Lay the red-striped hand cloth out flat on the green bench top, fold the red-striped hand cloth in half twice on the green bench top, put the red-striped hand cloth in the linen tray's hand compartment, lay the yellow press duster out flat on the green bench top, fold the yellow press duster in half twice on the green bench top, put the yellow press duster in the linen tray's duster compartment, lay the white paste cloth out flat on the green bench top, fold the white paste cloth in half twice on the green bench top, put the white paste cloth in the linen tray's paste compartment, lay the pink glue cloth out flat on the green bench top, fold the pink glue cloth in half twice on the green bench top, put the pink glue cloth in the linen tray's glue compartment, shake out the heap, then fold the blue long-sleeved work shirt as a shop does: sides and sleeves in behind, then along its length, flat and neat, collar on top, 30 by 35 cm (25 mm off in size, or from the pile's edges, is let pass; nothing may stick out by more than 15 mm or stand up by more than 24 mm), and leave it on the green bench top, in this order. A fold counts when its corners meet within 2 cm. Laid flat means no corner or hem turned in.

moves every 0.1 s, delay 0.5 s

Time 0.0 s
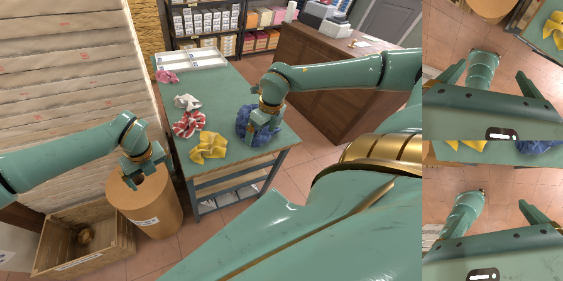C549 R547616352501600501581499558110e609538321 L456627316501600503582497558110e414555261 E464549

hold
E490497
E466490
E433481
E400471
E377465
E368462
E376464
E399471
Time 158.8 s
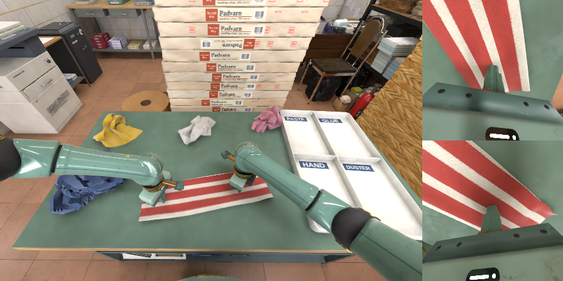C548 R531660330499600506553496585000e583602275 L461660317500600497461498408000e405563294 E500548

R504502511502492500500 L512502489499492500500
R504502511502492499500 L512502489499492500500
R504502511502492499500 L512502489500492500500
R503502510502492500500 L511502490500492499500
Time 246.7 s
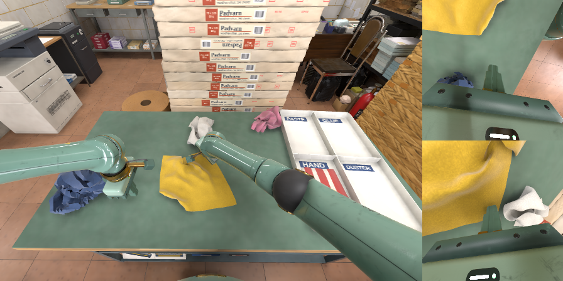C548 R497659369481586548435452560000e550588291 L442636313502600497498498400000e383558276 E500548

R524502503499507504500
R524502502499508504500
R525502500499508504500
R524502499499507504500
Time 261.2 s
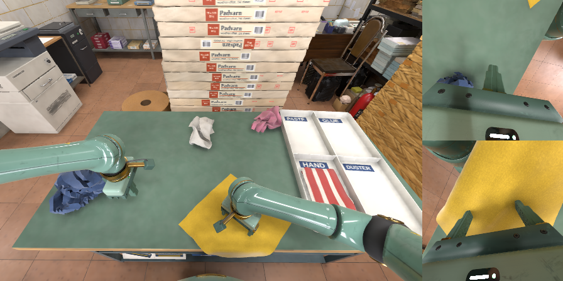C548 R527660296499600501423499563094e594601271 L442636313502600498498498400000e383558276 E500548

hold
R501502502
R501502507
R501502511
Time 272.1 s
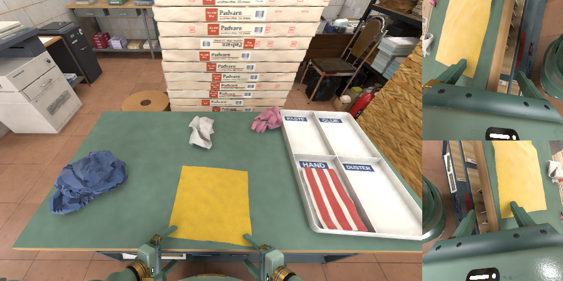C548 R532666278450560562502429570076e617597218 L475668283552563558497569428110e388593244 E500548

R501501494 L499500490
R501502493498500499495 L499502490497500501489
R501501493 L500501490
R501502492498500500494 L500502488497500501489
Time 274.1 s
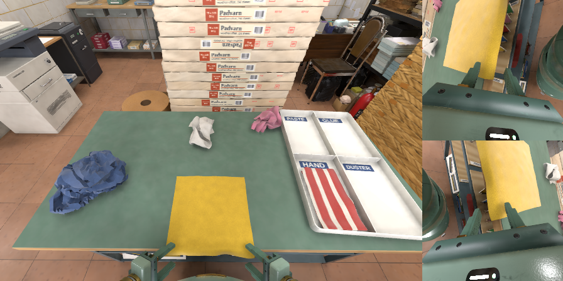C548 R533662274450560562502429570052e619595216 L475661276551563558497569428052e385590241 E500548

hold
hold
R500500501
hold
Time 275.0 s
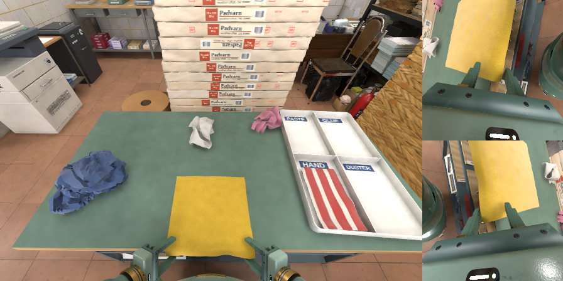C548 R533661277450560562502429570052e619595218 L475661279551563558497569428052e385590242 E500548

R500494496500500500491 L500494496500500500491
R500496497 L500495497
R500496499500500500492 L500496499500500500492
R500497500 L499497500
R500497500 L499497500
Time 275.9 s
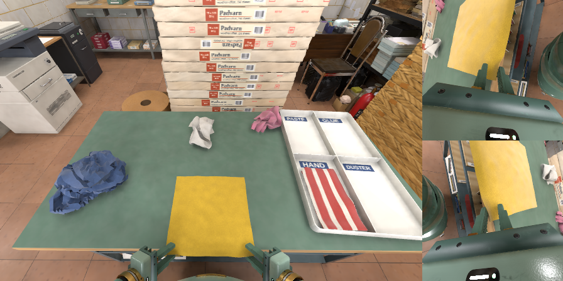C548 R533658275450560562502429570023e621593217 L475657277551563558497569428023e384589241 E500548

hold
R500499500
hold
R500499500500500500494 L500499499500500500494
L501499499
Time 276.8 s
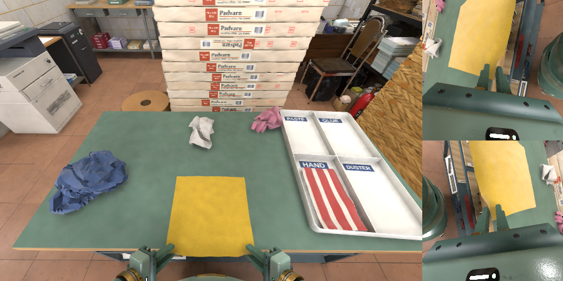C548 R533658275450560562502429571015e621593217 L475657277551563558497569428015e384589241 E500548

R500500499
hold
hold
hold
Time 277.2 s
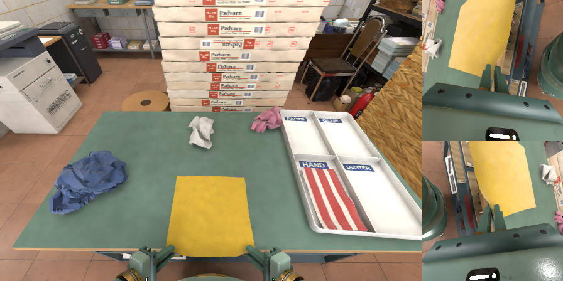C548 R533657275450560562502429571008e621593217 L475657277551563558497569428008e384589241 E500548

R500494504496500500500 L499492503497500500500
R500487507492500500500 L499484507493500500500
R500482509491500500500 L499481509490500500500
R500481509491500500500 L500481509490500500500
R499481508490500500500 L500481508491500500500
R499481508490500500500 L501481508491500500500e496486517
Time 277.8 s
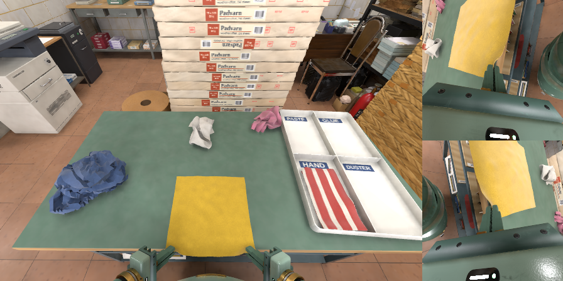C548 R533657275450560562502429570001e621593217 L475657277551563558497569428002e384589241 E500548

R500483511490500500500 L501483511490500500500
R500485514490500500500 L500486514490500500500
R500486515490500501500 L500487515490500500500
R500486514489500501500 L500487515490500500500
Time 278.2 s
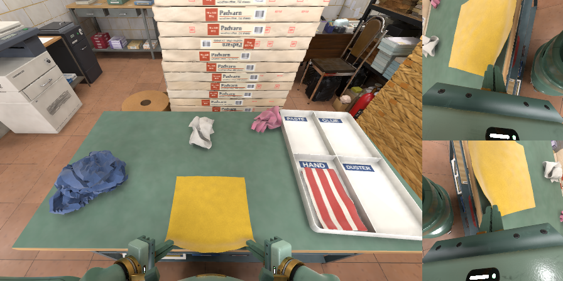C548 R533649279450568553502439579001e625590228 L475649281551571549497558419002e380582247 E500548

R500486513489500500500 L500486515489500500500
R500487514489500500500 L501487515489500500500
R500490518488500500500 L500490518488500500500
R500492521487499500500 L500493521487500500500
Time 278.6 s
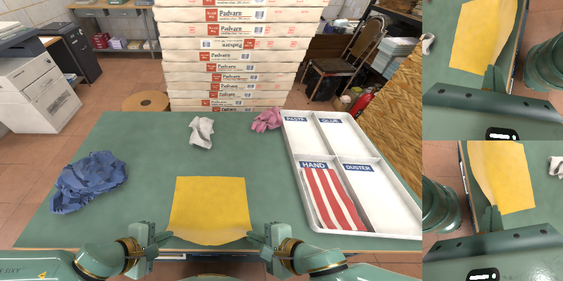C548 R532642284450575543502451587001e627588238 L475642286551577539497546411002e379576255 E500548

R500493523487499500500 L500494524486500500500
R500493523487500500500 L500494524486500500500
R500493523486500500500 L500493523486500500500
R500494523486500500500 L500494523486500500500
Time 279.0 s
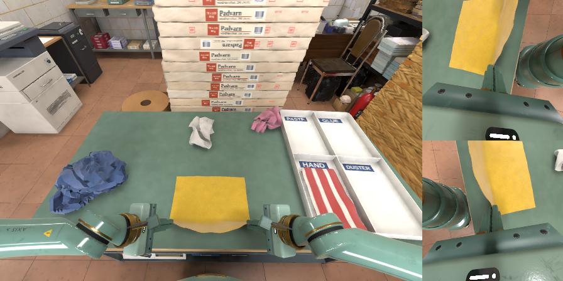C548 R533637290450581531503466594001e627585249 L475637293551582526497532405002e380570263 E500548

R500499523486500500500 L500499522486500500500
R500503522486500501500 L501503521486500500500
R500506521486500501500 L500505521486500500500
R500506521486501500500 L500505522486500500500e519499520
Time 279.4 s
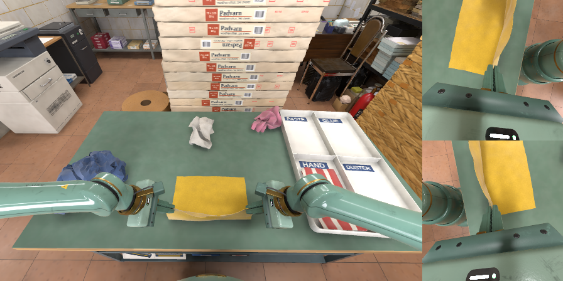C548 R533634300450585514502485599001e623583261 L475635303551585510497513401002e383563273 E500548

R500506522486501500500 L500505521486500500500
R499506521487500500500 L500505521486500501500
R499508518488500500500 L500508519487499501500
R500510516488500499500 L501510516488499500500
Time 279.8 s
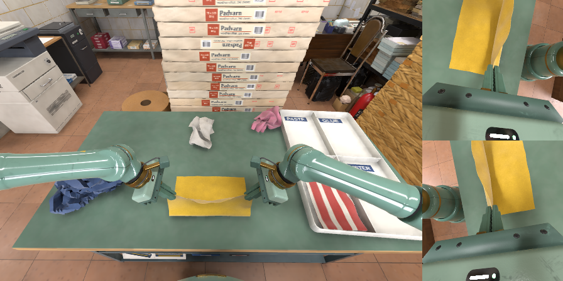C548 R533634310449586496502506600001e617582271 L475635313551586492497493400002e389561282 E500548

R500511515488500499500 L501511514488500500500
R500511515489500500500 L501511514489500500500
R500512514489500500500 L501511515489500500500
R500511514489500500500 L500511515489500500500
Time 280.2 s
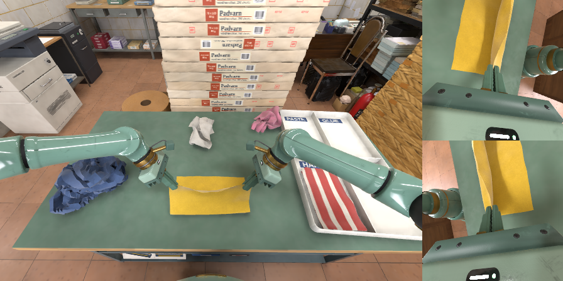C548 R532636318449584481502524597001e611582278 L475638321551583476497474403002e396562288 E500548

R501512512491500499500 L500512513491500501500e536518508
R501513511493500499500 L500513511493499501500
R501512509494500499500 L500513509494499501500
R500511509494501500500 L500511509494500501500
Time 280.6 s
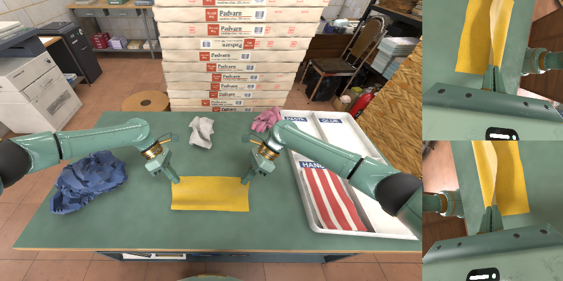C548 R532641326449578464502542591001e597583288 L475643328551576461497456410002e411568295 E500548

R500508506496501499500 L500508504495500501500
R500503502498500499500
hold
hold
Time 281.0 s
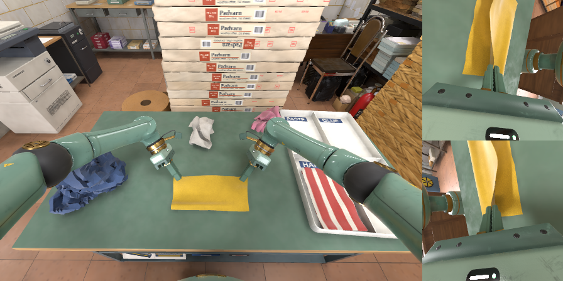C548 R533646331449573455502553585001e586582293 L475648333551571451497445417002e423574298 E500548

L499500500
R501500500500500500515 L500500500500500500514
R500500501501500500508 L500500500501500500508
R500499502502500500505 L500500502502500500513
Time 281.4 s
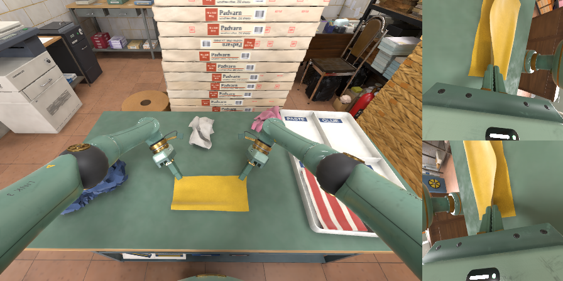C548 R532649333449570450502559581001e572581297 L475651335551568447498440420002e438577299 E500548

R500499503502500500500 L500500503502500500500e500503498
R500499503502500500513 L501499503502500500523
R500499503503500500500 L500499502502500500500
R501498504503500500514 L498497503503500500532
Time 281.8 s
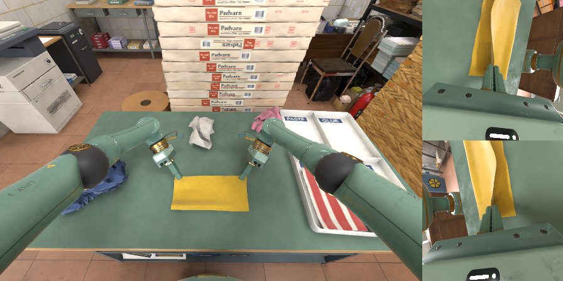C548 R533649333449571450502559581013e572581297 L475651335551568447498440420005e438577299 E500548

R502498504502500500500 L498497504503500500500
R502497505502500500500 L498497505502500500500
R506494505503500500500 L495494504503500500500e491502497
R512490504504500500504 L490489503504500500504
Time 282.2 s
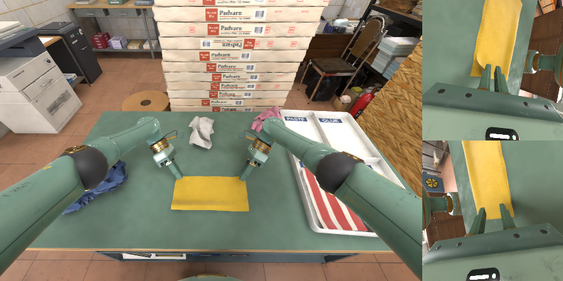C548 R532649335450572453502556583031e574580297 L475651337551570449498442418029e436577299 E500548

R515487502505500500500 L484487503505500500500
R515487502505500500505 L484487503505500500500
R513486502506502498500 L483486502506500501500
R509485499507505495505 L480484497508501502500
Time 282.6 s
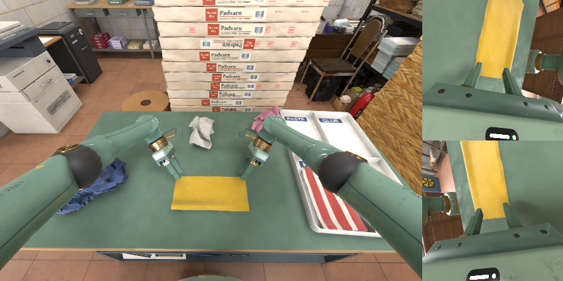C548 R533648337450574455502553585045e574580297 L475650338551571451498445417046e435577299 E500548

R505483496508506493500 L478482493509502503500
R504483495508506492505 L478481493509502504500
R504483496508506493500 L479482494509502504500
R505483496508506493505 L479482494509502504500
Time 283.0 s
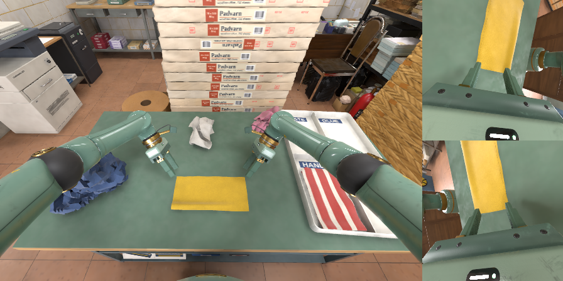C548 R539643339450577461503546589054e588579294 L468645340550575457498452413050e420576296 E500548

R504482496508506493500 L479481493509501504500
R504482496508506493500 L479482493508501504500
R503487497506505495500 L486488495506501503500
R501494498502502498500
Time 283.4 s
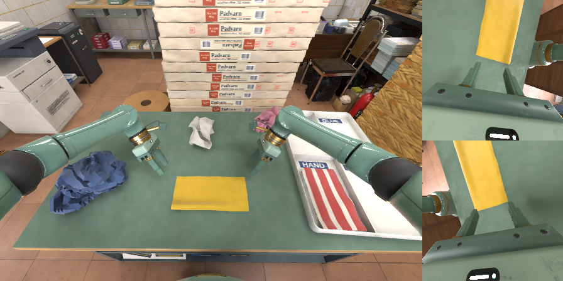C548 R542637338455585473513536592064e599577291 L460638339546582466498462407050e407572291 E500548

R500499500
L500500500
R500500500500500500504
R494502497500505498500 L496498496501501501500
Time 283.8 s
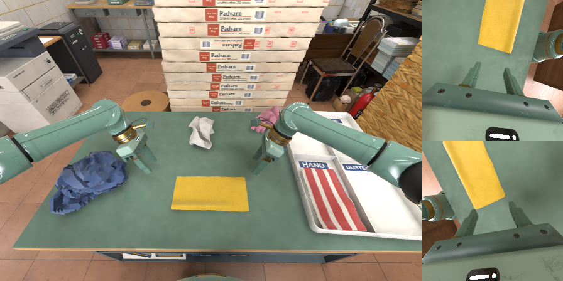C548 R543630336463592488525522594069e609573287 L451631336540589477498475403050e394567284 E500548

R486505495499511495500e496498505 L492496493503501503500
R481507494498515494503 L489494491505500503500
R481508495499517494506 L489494490505500503500
R482508494499517493500 L489493490505500503500
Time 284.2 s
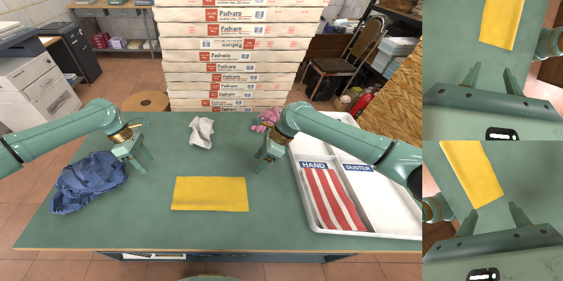C548 R544629336465593491528520594069e610572286 L450629336539590478498477403050e393566283 E500548

R481507494499517494503 L489493490505500504500
R481507494499517494500 L489493490505500504500
R481507494499517494503 L488493490504501503500
R481507494498516493500 L488493490504501503500
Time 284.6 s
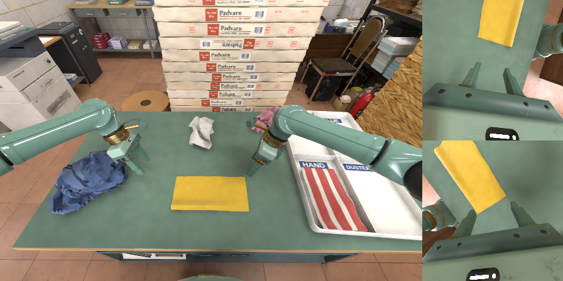C548 R539631334469595494541519589076e608571288 L447628333536592482498481402050e389565280 E500548

R481507494498516493503 L488494490505500503500
R482507494499517494500 L488494490505500504500
R482508494499517494503 L488494490505500504500
R482508493499517494500 L488493490505500503500
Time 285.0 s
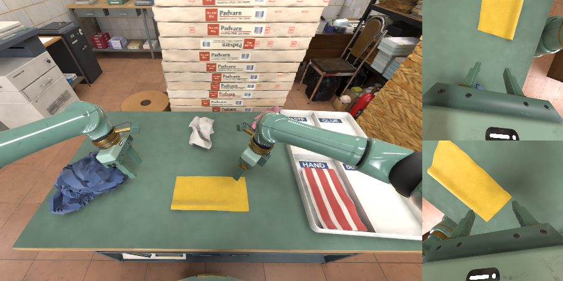C548 R530635332478598500567515573085e601572292 L442624329530595490499490401050e382561273 E500548

R481507494499517493503 L488493490505500503500
R481507493499517493500 L488493491504501504500
R481507493499516494500 L489494491504501504500
R481513494499517496500 L493495493503500502500
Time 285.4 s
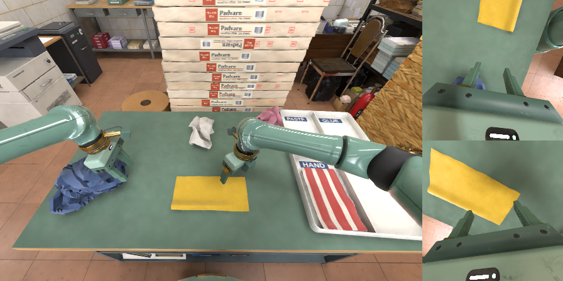C548 R523638330487599501582510557088e594573296 L437622325526596496499496400050e378559268 E500548

R480521496499517498500 L497498496
R480527497500517500500
R480529497500517501500
R486523497501512500500
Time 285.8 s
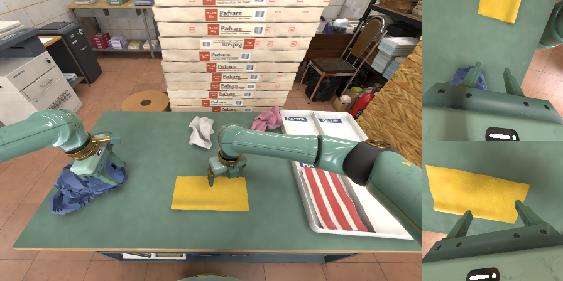C548 R515641328497600501594502534094e583573299 L432619321521598503498503400050e374556262 E500548

R494514498501505500500
R499509500
R501508500
R500508500
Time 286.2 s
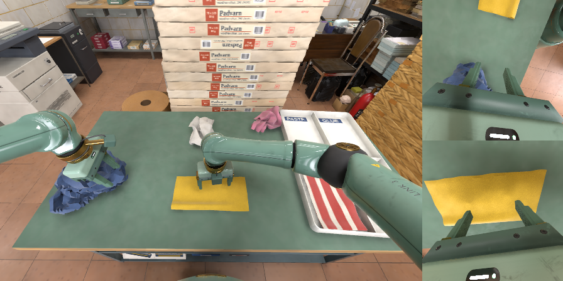C548 R505651326502600500600498506094e569579298 L430618319519598505498506400050e373554259 E500548

R500508500
R500505499
R500502499
hold
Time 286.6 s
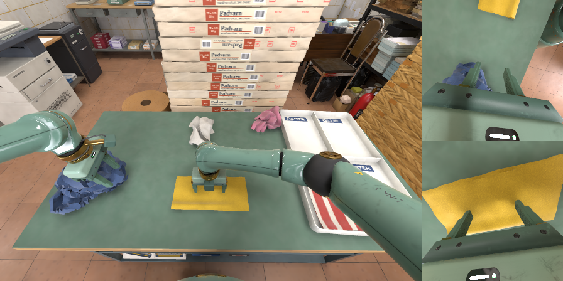C548 R503657326502600500600498498094e566581297 L430618319519598505498506400050e373554259 E500548

hold
R504502499500495500500
R508502499500489500500
R511502500500486500500
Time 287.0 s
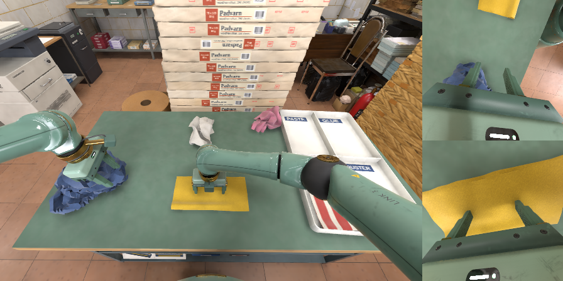C548 R502660326501600501600499498094e566582296 L430618319519598505498506400050e373554259 E500548

R512503500500486500500
R512502499500486500500
R511502499499486500500
R511502499499486500500
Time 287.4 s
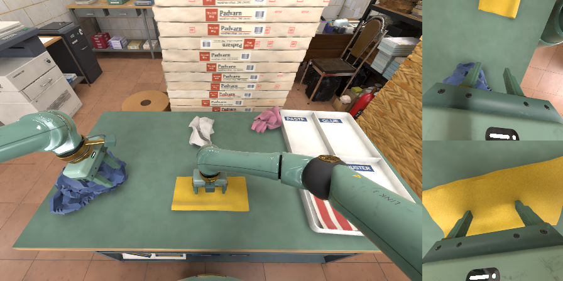C548 R503660326501600501600499503094e566583296 L430618319519598505498506400050e373554259 E500548

R511502498500486500500
R511502498500486500500
R511502497500486500500
R511503498500486500500
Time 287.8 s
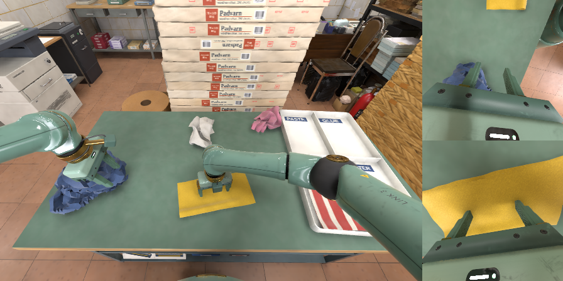C548 R508660325501600501597499526094e571582296 L430618319519598505498506400050e373554259 E500548

R511503498500486500500
R512503498500486499500
R512503497499486499500
R512503497499486500500
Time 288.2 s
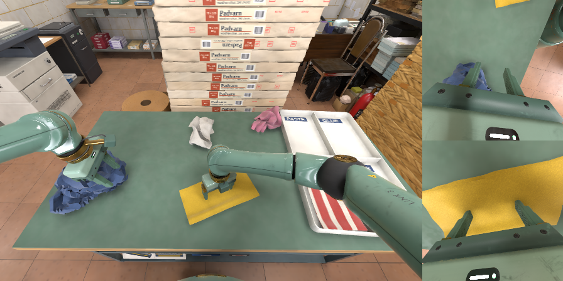C548 R512660325501600501590499545094e575582296 L430618319519598505498506400050e373554259 E500548

R513502497500486500500
R512502496500486500500
R511502496500487500500
R511502497500487499500
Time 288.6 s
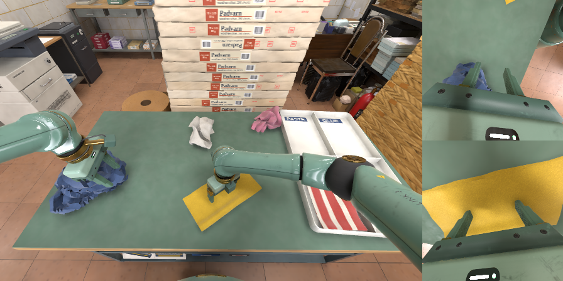C548 R515660324500600501580499560094e578582296 L430618319519598505498506400050e373554259 E500548

R511503497500486499500
R511503496500486500500
R512503496500486500500
R512503495500486499500
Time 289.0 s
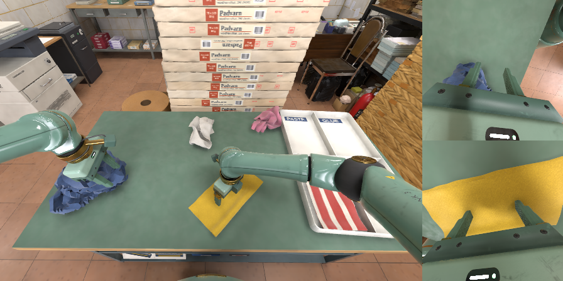C548 R519660322500600502567499574094e583581295 L430618319519598505498506400050e373554259 E500548

R512503495500486499500
R512503495500486499500
R512503496500486499500
R512503496500486499500
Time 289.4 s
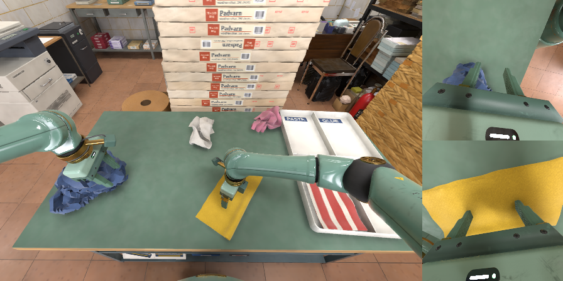C548 R523660321499600502551499586094e586581294 L430618319519598505498506400050e373554259 E500548

R511502495500486499500
R511502494500486500500
R511502494500486500500
R511502494500486499500
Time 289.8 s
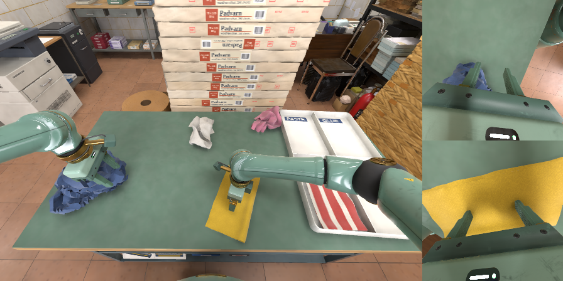C548 R527660319499600502533499594094e591580293 L430618319519598505498506400050e373554259 E500548

R511503495500487499500
R507503497500492500500
hold
hold
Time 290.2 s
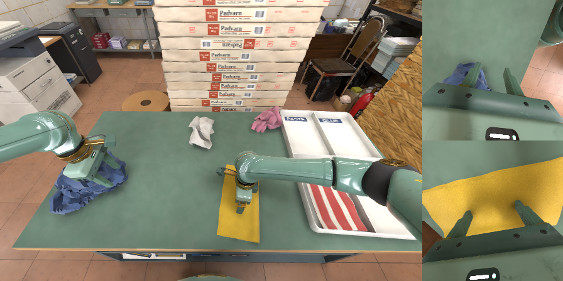C548 R532660317499600501513499599094e594579292 L430618319519598505498506400050e373554259 E500548

hold
R509503497
R515503495
R518503495
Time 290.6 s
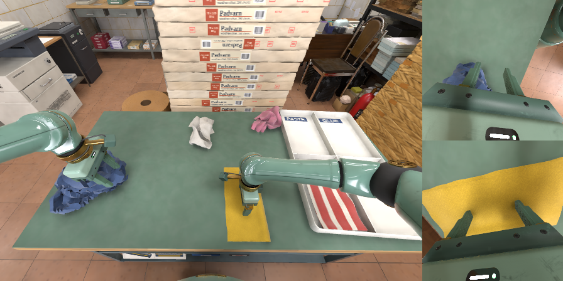C548 R534660316499600501499499600094e598579290 L430618319519598505498506400050e373554259 E500548

R519503496
R518503495
R518503495
R518502495
R518502495e512495494
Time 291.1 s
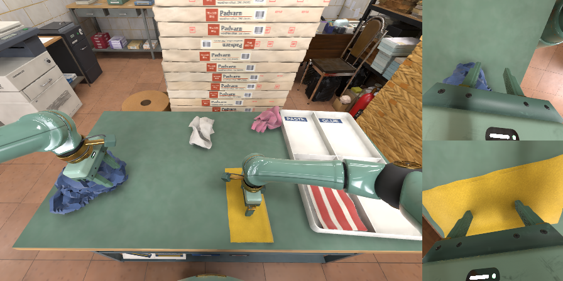C548 R537660315499600501499499600094e600578289 L430618319519598505498506400050e373554259 E500548

R515502495
R511502494
R510502493
R511502492
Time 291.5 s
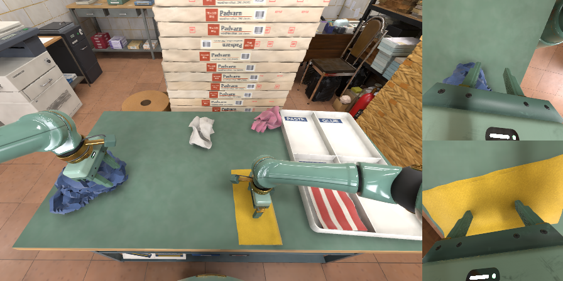C548 R545660314499600501499499600094e607577286 L430618319519598505498506400050e373554259 E500548

R511502492
R510502493
R510502494
R509502494
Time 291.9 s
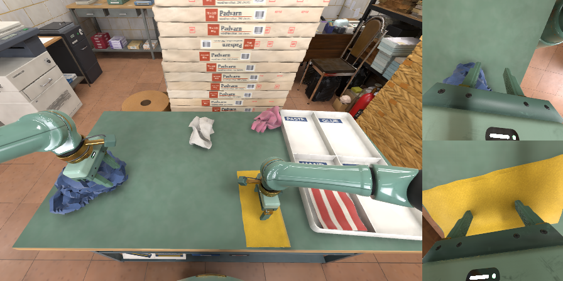C548 R549660312499600501499499600094e610575284 L430618319519598505498506400050e373554259 E500548

R508502493
R506502492
R505502491
R505502491
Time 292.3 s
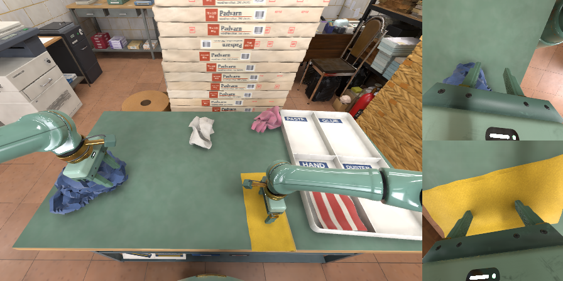C548 R554660309499600501499499600094e614574281 L430618319519598505498506400050e373554259 E500548

R505502491
R505502492
R503502494
R502502497
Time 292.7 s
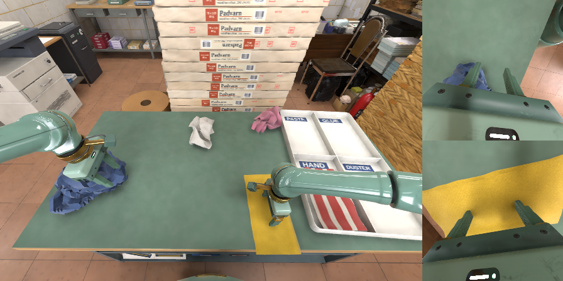C548 R556660307499600501499499600094e616574279 L430618319519598505498506400050e373554259 E500548

hold
hold
R501496498501501500497
R501490498502502501495
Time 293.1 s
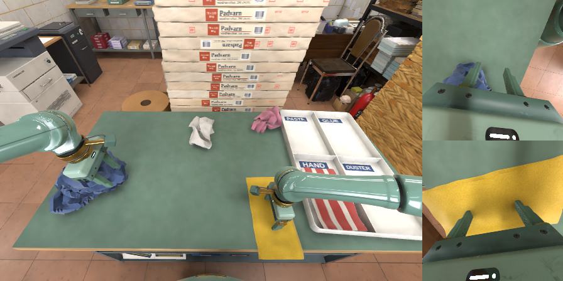C548 R558660304499600501499499600094e618574277 L430618319519598505498506400050e373554259 E500548

R501485498503502501500
R501485496503502501496
R500489488507501501500
R500492480512500502494
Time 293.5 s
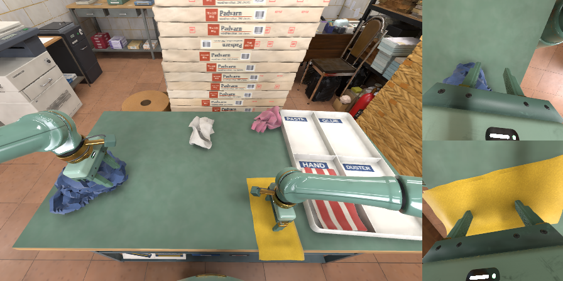C548 R558659303499600502499498600091e619573277 L430618319519598505498506400050e373554259 E500548

R500493476515499502500
R499493475516499502496
R499494475516499503500
R499494476515499503494
